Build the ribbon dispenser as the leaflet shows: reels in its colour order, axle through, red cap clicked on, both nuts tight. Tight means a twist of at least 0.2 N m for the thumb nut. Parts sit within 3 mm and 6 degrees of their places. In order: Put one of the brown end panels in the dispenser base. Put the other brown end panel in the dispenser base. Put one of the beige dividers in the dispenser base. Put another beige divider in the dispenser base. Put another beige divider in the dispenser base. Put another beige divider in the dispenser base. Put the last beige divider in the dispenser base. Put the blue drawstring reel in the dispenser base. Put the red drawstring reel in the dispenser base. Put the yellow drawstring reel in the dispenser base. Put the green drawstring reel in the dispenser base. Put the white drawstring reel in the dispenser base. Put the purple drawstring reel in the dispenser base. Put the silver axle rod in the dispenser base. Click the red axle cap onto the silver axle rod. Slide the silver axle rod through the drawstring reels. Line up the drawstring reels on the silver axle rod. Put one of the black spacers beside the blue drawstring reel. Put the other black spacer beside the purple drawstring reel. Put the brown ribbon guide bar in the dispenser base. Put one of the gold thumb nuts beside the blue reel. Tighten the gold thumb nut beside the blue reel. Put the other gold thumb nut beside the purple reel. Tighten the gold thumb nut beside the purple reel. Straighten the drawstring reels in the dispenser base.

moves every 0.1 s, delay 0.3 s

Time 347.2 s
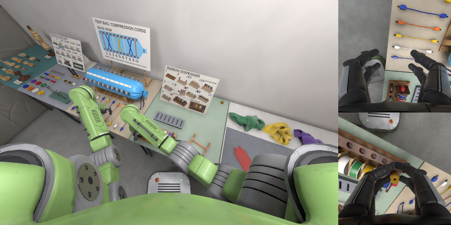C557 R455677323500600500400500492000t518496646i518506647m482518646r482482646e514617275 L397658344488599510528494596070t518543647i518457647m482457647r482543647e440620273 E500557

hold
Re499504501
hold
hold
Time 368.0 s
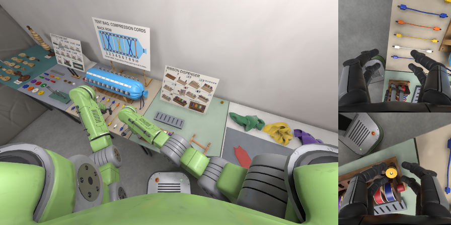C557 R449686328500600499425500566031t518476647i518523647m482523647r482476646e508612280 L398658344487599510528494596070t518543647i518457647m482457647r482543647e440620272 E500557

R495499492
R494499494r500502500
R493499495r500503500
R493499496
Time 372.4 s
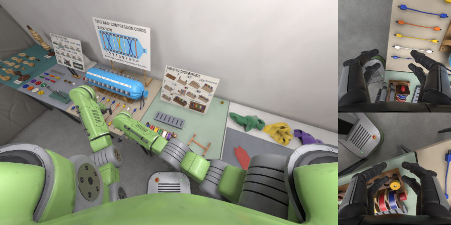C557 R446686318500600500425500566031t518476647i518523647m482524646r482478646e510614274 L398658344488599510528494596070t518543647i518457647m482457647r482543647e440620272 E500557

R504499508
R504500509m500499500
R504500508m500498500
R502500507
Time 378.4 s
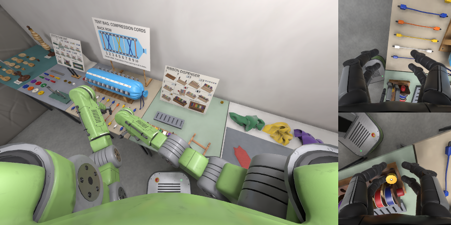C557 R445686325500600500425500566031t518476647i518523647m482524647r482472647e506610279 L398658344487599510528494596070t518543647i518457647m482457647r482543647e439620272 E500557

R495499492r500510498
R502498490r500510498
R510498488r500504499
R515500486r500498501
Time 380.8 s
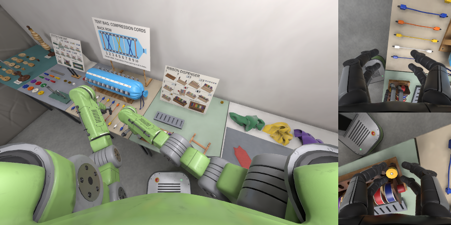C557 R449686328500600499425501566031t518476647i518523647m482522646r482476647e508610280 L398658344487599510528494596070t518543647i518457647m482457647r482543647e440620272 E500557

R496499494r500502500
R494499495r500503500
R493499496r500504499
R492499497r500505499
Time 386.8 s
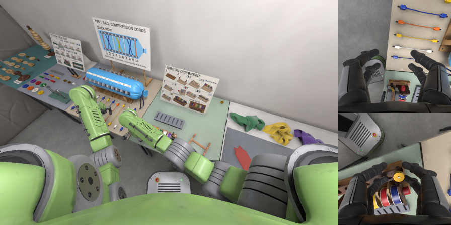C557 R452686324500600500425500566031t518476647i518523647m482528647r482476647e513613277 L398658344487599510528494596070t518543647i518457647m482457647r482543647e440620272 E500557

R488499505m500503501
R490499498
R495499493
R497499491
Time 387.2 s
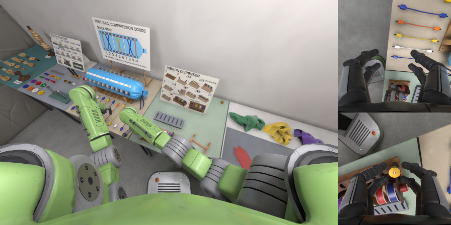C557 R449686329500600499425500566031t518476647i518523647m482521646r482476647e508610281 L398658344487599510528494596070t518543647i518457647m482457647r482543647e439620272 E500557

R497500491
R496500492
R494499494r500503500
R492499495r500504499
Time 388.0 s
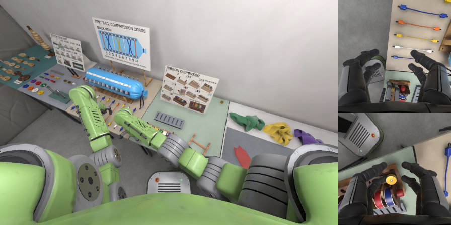C557 R445686325500600500425500566031t518476647i518523647m482524647r482472647e506610279 L397658344487599510528494596070t518543647i518457647m482457647r482543647e439620272 E500557

R502499490r500509498
R511499488r500504499
R516499486r500498501
R516499487
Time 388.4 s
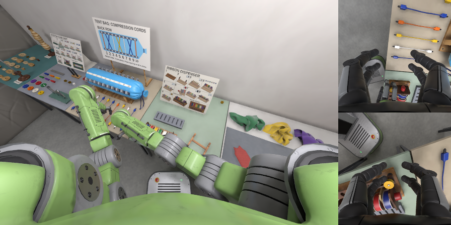C557 R442686322500600500425500566031t518476647i518523647m482524647r482478646e505609278 L398658344487599510528494596070t518543647i518457647m482457647r482543647e440620272 E500557

R513500494r500497501
R509500502r500498500
R504500506
R503500508
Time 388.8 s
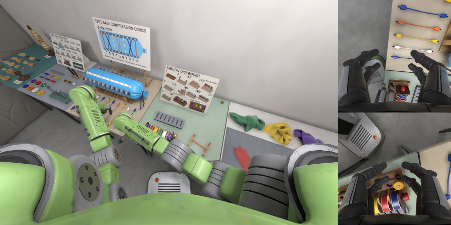C557 R447686317499600500425500566031t518476647i518523647m482524647r482478647e511613274 L398658344487599510528494596070t518543647i518457647m482457647r482543647e440620272 E500557

R504500509
R504500509m500498499
R502500510
R500500509m500496499
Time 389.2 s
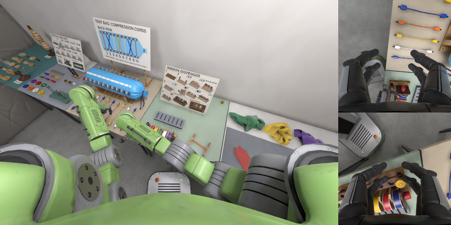C557 R449686320499600500425500566031t518476647i518523647m482526647r482476647e512612276 L398658344488599510528494596070t518543647i518457647m482457647r482543647e440620273 E500557

R499499505
Rm500499500
hold
Rm500501500
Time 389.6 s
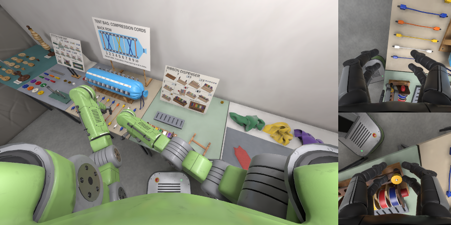C557 R448686324500600499425500566031t518476647i518523647m482524646r482476646e509611278 L398658344487599510528494596070t518543647i518457647m482457647r482543647e440620272 E500557

hold
hold
R505500497
R507500496
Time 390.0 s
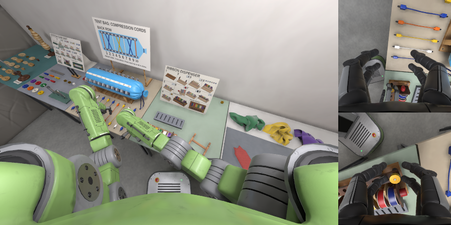C557 R448686324500600500425500566031t518476647i518523647m482523646r482476646e510611278 L398658344488599510528494596070t518543647i518457647m482457647r482543647e440620272 E500557

R508499498
R507500500
R507500501m500497500
R507500501
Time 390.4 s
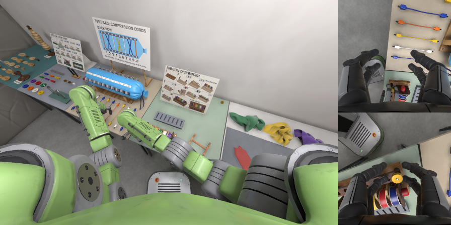C557 R450686323500600500425500566031t518476647i518523647m482526647r482476646e511612277 L398658344488599510528494596070t518543647i518457647m482457647r482543647e440620272 E500557

R506500504m500495499e502504502 Le499499501
R504499507m500494499
R497499510m500494499
R490499512m500498500
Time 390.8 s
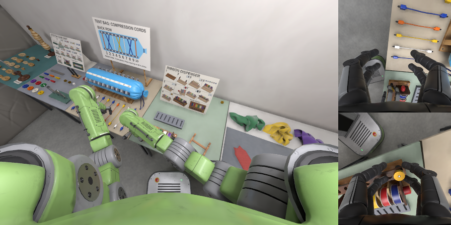C557 R452686325500600500425500566031t518476647i518523647m482527647r482477646e513613277 L398657344487599510528494596070t518543647i518457647m482457647r482543647e440619272 E500557

R488499506m500501500
R490499498
R494499493
R497498491m500501500
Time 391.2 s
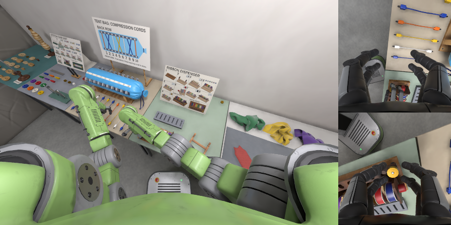C557 R449686329500600499425501566031t518476647i518523647m482522647r482476646e508610281 L398657344487599510528494596070t518543647i518457647m482457647r482543647e440619272 E500557

R497498490
R496499492r500503500
R494499494
R493499495r500504500
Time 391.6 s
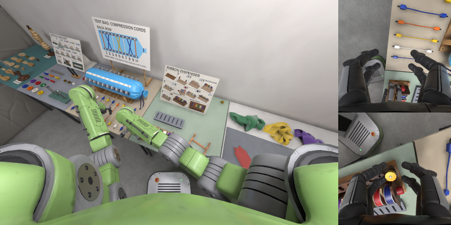C557 R447685326500600500425500566031t518476647i518523647m482524647r482474647e507610279 L398657344487599510528494596070t518543647i518457647m482457647r482543647e439619272 E500557

R491499496r500505499
R491499497r500507499
R491499496r500508498
R494499493r500509498
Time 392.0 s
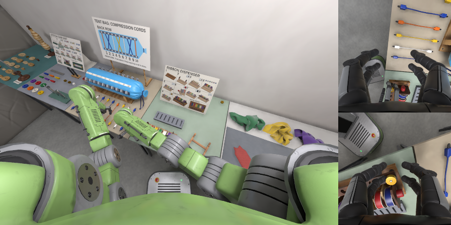C557 R444685324500600500425501566031t518476647i518523647m482524647r482472648e506610279 L398657344487599510528494596070t518543647i518457647m482457647r482543647e440619272 E500557

R503499490r500509498
R513499488r500503499
R517499487r500498501
R516499488r500496501
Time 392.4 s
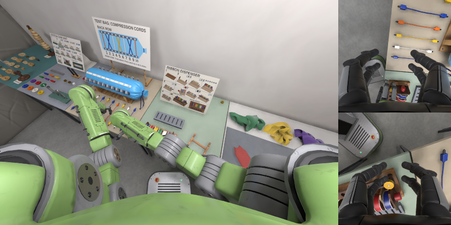C557 R443685322500600500425500566031t518476647i518523647m482524647r482479646e506609278 L398657344488599510528494596070t518543647i518457647m482457647r482543647e440619272 E500557

R512500495
R507500503
R504500507
R503500509
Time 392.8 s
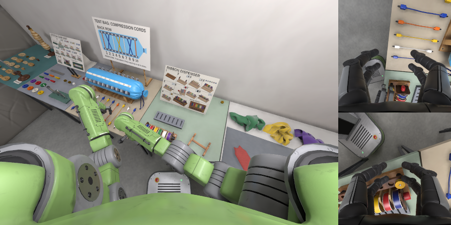C557 R448685318499600500425500566031t518476647i518523647m482525647r482477647e511613274 L398657344487599510529494596070t518543647i518457647m482457647r482543647e439619272 E500557

R504500509
R505500509m500497500
R506500507
R507500505m500496499
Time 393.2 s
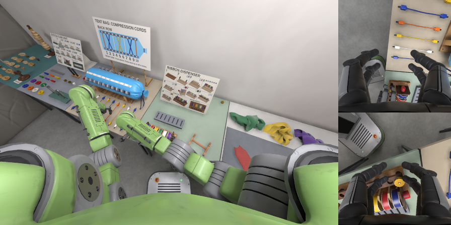C557 R449685321500600500425500566031t518476647i518523647m482526647r482476647e512612276 L398657344488599510528494596070t518543647i518457647m482457647r482543647e440619272 E500557

R508500503m500495499
R508500502m500494499
R507499505m500494499
R505499508m500494498
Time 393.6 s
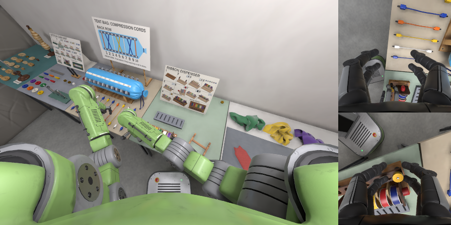C557 R451685324500600500425500566031t518476647i518523647m482526647r482476647e512612277 L398657344487599510528494596070t518543647i518457647m482457647r482543647e440619272 E500557

R497499511m500495498
R489499511m500501500
R488498505
R490499497m500503501
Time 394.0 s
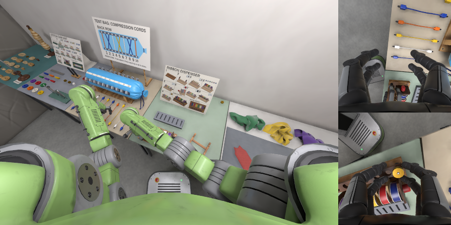C557 R452686327500600500425500566031t518476647i518523647m482521646r482476647e511612279 L398657344487599510528494596070t518543647i518457647m482457647r482543647e440619272 E500557

R495499493
R497499491
R496499490
R495499492r500503499
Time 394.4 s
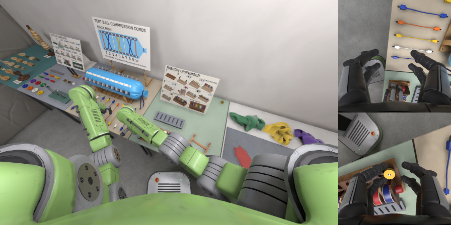C557 R448685328500600500425501566031t518476647i518523647m482523646r482474647e508610280 L398657344487599510528494596070t518543647i518457647m482457647r482543647e440619272 E500557

R494499494r500504499
R493499495r500505499
R492499497r500507499
R491499498
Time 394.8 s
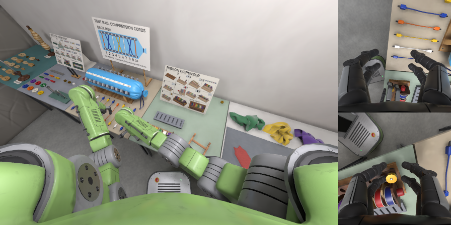C557 R446685325500600500425500566031t518476647i518523647m482523646r482472647e506610280 L397657344487599510528494596070t518543647i518457647m482457647r482543647e439619272 E500557

R491499496r500509498
R494499492r500511498
R502499489r500511498
R511500487r500504499
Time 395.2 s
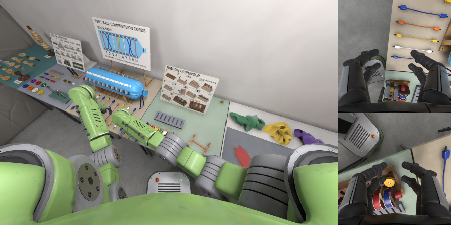C557 R443685324500600500425501566031t518476647i518523647m482523646r482471648e504608280 L398657344487599510528494596070t518543647i518457647m482457647r482543647e440619272 E500557

R516500486r500498500
R517499488r500495501
R513499496
R508500504
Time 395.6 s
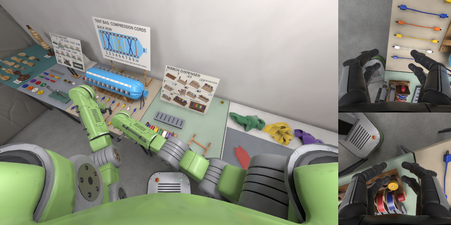C557 R446686319500600500425500566031t518476647i518523647m482524646r482480646e509611275 L398657344488599510528494596070t518543647i518457647m482457647r482543647e440619272 E500557

R504500507
R503500509
R504500509
R505499508
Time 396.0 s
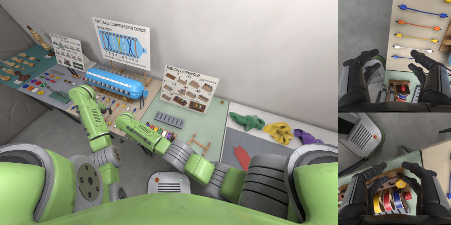C557 R448685319499600500425500566031t518476647i518523647m482525647r482477647e511612275 L398657344487599510528494596070t518543647i518457647m482457647r482543647e440619273 E500557

R507499506m500497500
R507500505
R508500503
R508500503m500495499
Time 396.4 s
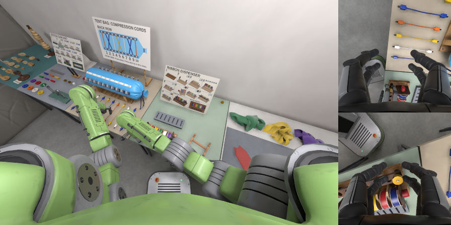C557 R450685322500600500425500566031t518476647i518523647m482527647r482476647e511612276 L398657344487599510528494596070t518543647i518457647m482457647r482543647e440619272 E500557

R507500505m500494498
R504499508m500493498
R497499511
R490499511m500500501
